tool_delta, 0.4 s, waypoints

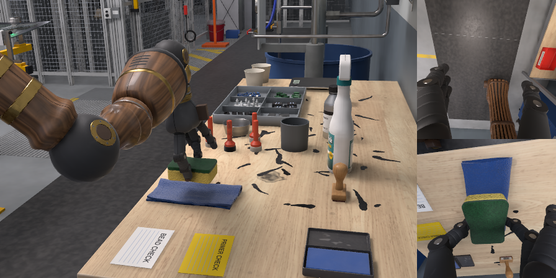R -50 403 968, 15 99 -4, 27 0 96, 49, tips 0 -34 146, 23 100 131, 0 33 147, -23 100 131. L -729 288 1339, 0 100 0, 97 0 -25, 126, tips 0 76 145, 23 -74 147, 0 -74 147, -23 -74 147. Camera 1378, -1 33 94, 100 4 0

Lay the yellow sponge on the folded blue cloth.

R498498500500500500484t500503500i500500500m500495499r500500500 L500502500
